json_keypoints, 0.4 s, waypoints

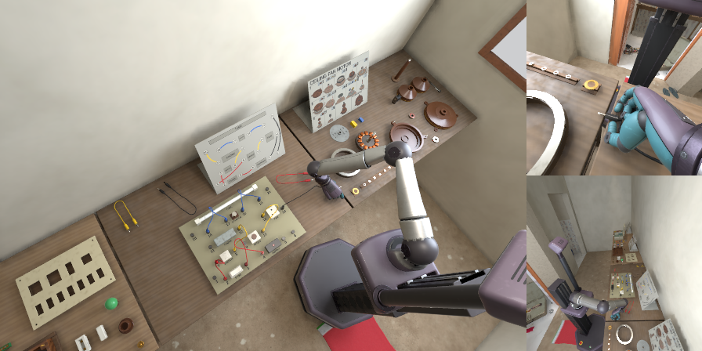R 436 38 -1, 13 -44 -89, -96 -28 0, 10, tips 17 29 106, 17 65 108, 6 43 74, -10 40 66, -21 39 59. Base. Camera 106 670 1323, 35 -21 -91, -31 -95 9
{"arm": {"points": [420.9, 90.9, 105.4, 450.9, 42.5, -1.3, 421.7, 34.1, -1.4], "thumb": [17.4, 28.9, 106.3], "index": [17.4, 65.3, 107.7], "middle": [6.5, 43.4, 74.0], "ring": [-9.7, 40.1, 66.0], "little": [-20.9, 39.5, 59.0]}, "base": [0.0, 0.0, 0.000]}

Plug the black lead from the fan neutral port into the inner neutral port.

{"arm": {"points": [421.3, 90.8, 102.0, 451.4, 42.4, -4.7, 422.1, 34.0, -4.8], "thumb": [17.3, 28.8, 106.7], "index": [17.5, 64.3, 107.6], "middle": [6.4, 43.5, 74.2], "ring": [-9.7, 40.0, 66.5], "little": [-20.8, 39.5, 59.1]}, "base": [-0.1, 0.1, 0.000]}
